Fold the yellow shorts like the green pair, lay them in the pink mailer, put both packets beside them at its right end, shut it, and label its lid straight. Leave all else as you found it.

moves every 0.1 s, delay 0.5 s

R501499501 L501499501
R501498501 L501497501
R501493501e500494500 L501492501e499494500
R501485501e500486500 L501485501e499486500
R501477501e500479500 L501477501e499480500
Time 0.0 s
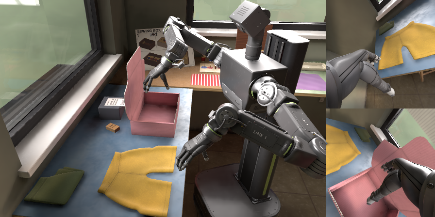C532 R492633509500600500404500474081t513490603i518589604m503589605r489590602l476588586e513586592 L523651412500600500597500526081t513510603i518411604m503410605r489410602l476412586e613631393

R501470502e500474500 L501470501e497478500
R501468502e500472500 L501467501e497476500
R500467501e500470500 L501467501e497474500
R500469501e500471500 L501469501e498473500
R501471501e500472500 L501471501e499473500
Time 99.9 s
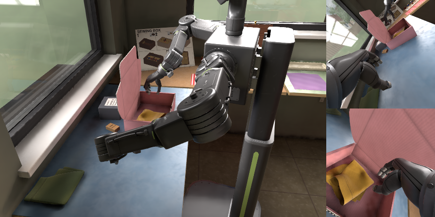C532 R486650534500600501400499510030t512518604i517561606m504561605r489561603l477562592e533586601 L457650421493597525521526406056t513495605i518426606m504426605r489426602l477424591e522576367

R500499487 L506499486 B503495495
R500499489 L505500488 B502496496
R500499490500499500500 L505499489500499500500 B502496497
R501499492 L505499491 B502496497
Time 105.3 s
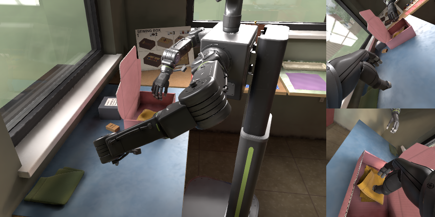C532 R498654529498600497448496415030t512518604i517561606m504561605r489561603l477562592e549605614 L457650420494597525522526406056t513495605i518426606m504426605r489426602l477424591e523573376

R501506501
R501512500
R501518500501499500500
R500524500
R500529501501499499500
R500531500501499499500
R500532499
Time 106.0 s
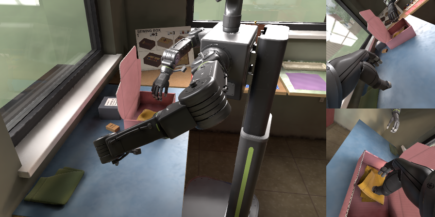C532 R498655529498600497448496415039t512514604i517565606m504565605r489565603l477567592e548606614 L457650420494597525522526406056t513495605i518426606m504426605r489426602l477424591e523573376

R500531498501499500500
R500531497501499500500
R500530497501499500500
R501530498501499500500
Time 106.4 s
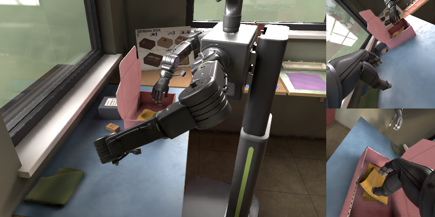C532 R497661529499600498448497414042t512512604i517567606m504567605r489567603l477568592e548609613 L457650420494597525522526406056t513495605i518426606m504426605r489426602l477424591e523573376

R501526499501499500500
R501521500
R501513500
R501507500
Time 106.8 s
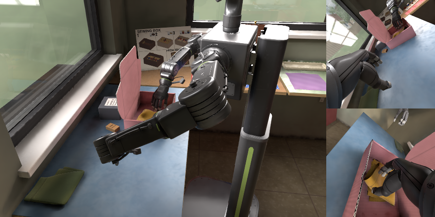C532 R497671529500600499449499414042t512512604i517567606m504567605r489567603l477568592e548614611 L457650420494597525522526406056t513495605i518426606m504426605r489426602l477424591e523573376

hold
hold
hold
hold
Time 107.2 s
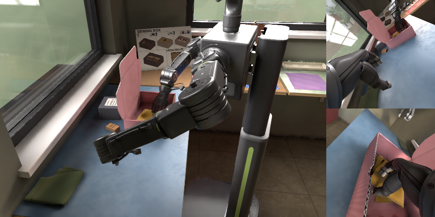C532 R497680528500600500450500413042t512512604i517567606m504567605r489567603l477568592e548618609 L457650420494597525522526406056t513495605i518426606m504426605r489426602l477424591e523573376

R501500501t500502500i500499500m500499500r500498500l500499500
R502500502t500506500i500495500m500495500r500495500l500495500
R502500503r500494500
R502500503t500505500i500494500m500495500r500494500l500495500
R502500503t500504500i500494500m500495500r500494500l500495500
R502500503t500504500i500494500m500495500r500494500l500495500
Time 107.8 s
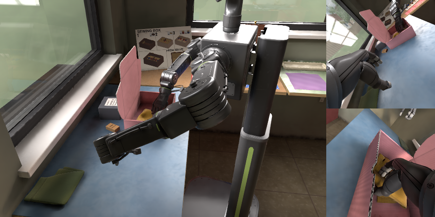C532 R497682528500600500450500413041t512512604i517566606m504567605r489567603l477568592e548619608 L457650420494597525522526406056t513495605i518426606m504426605r489426602l477424591e523573376

Rt500504500i500494500m500495500r500494500l500495500
R502500502t500504500i500494500m500495500r500494499l500495500
Rt500504500i500493500m500495500r500494499l500495500
Rt500504500i500493500m500495500r500494500l500495500
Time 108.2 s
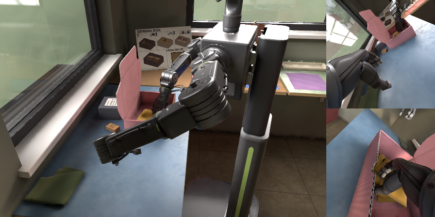C532 R497682528500600500450500413030t512518604i517561606m504562605r489560603l477563592e548619609 L457650420494597525522526406056t513495605i518426606m504426605r489426602l477424591e523573376

Rt500504500i500493499m500495500r500495500l500495500
Rt500505500i500493499m500495500r500495500l500495500
Rt500505500i500493500m500495500r500494500l500494500
Rt500505500m500495500r500494500l500494500
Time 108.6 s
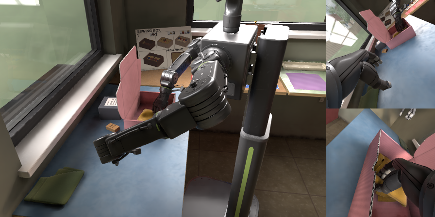C532 R497682529500600500450500413020t512523605i517554606m504556605r489552602l477556592e549619609 L457650420494597525522526406056t513495605i518426606m504426605r489426602l477424591e523573376

Rt500506500i500493499m500495500r500494500l500494500
Rt500507500i500493498m500494500r501495499l500494500
Rt500509499m500494499l500495500
Rt501505498i500497499m500493499
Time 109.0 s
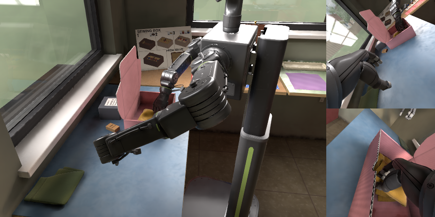C532 R497682529500600500450500413009t512527605i518547606m504550605r489546602l477550592e549619609 L457650420494597525522526406056t513495605i518426606m504426605r489426602l477424591e523573376

Rm500493499r500498500
R501499501t501511498i499496499m500498499
R501497501t501518496i499494498m500498498
R501495502t502524492i498491496m500496496
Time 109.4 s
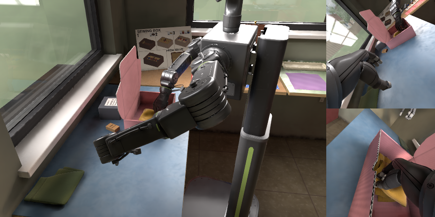C532 R497682529500600500450500413004t512528606i518543606m504545606r489540603l476542592e549619609 L457650420494597525522526406056t513495605i518426606m504426605r489426602l477424591e523573376

R501492502t503527490i498487495m500494496
R500489503500499500500
R501487504500498500500
R502487505500497500500m501493497
